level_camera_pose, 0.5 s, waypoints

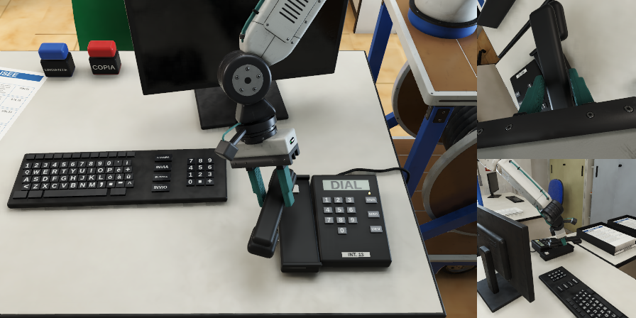R 66 660 486, 26 85 -45, -87 41 27, 39. Camera 768, 0 75 66, 100 0 0
R517665371526585455413541527039

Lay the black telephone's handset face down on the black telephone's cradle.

R526670377537586464409540502001
